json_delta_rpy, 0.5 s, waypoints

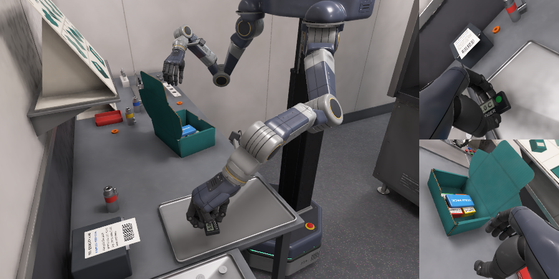R 437 -241 172, 14 15 -98, 65 73 21, 52, tips 15 13 124, 21 80 125, 4 80 125, -13 81 122, -27 83 109. L 637 474 65, 0 0 -100, -97 26 0, 29, tips 15 -25 124, 24 -69 125, 6 -69 125, -10 -41 57, -21 -41 51. Base. Camera 840 926 570, -37 -79 -50, -89 45 -4

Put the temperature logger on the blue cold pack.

{"right": {"position": {"x": -0.5, "y": -0.3, "z": 0.1}, "rotation": {"roll": 0.1, "pitch": 0.0, "yaw": 0.0}, "thumb": {"thumb_x": 0.3, "thumb_y": 0.3, "thumb_z": 0.0}, "index": {"index_x": -0.1, "index_y": -0.7, "index_z": 0.0}, "middle": {"middle_x": 0.0, "middle_y": 0.1, "middle_z": 0.0}, "ring": {"ring_x": 0.0, "ring_y": 0.2, "ring_z": 0.0}, "little": {"little_x": 0.0, "little_y": 0.1, "little_z": 0.0}}, "left": {"position": {"x": -35.1, "y": -88.0, "z": 37.2}, "rotation": {"roll": 0.1, "pitch": 0.1, "yaw": -12.2}, "grip": 0.14, "thumb": {"thumb_x": 1.9, "thumb_y": -22.5, "thumb_z": -6.7}, "index": {"index_x": -1.5, "index_y": 12.2, "index_z": -3.1}, "middle": {"middle_x": -0.1, "middle_y": 10.6, "middle_z": -4.3}, "ring": {"ring_x": -0.4, "ring_y": -1.3, "ring_z": -0.7}, "little": {"little_x": 0.1, "little_y": -0.8, "little_z": -0.3}}}
